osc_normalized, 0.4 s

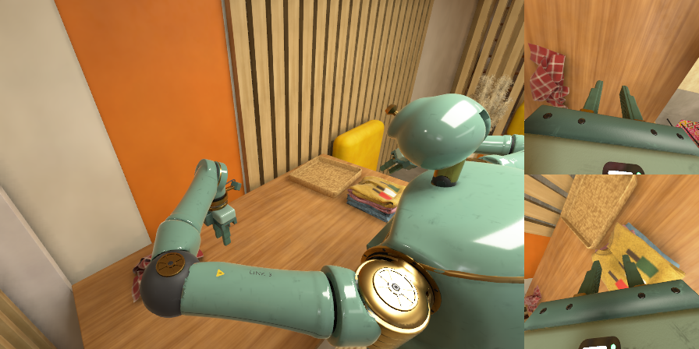R 386 -474 947, 64 2 -77, -47 -78 -41, 38. L 529 268 972, 0 0 -100, -100 0 0, 32. Base. Camera 37 504 1477, 67 -55 -50, -66 -75 -6

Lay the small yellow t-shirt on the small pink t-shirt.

[0.090, 0.041, -0.037, -0.260, -0.199, 0.200, 0.25, 0.000, 0.000, 0.000, 0.000, 0.000, 0.000, 0.43, 0.000, 0.000, 0.000]
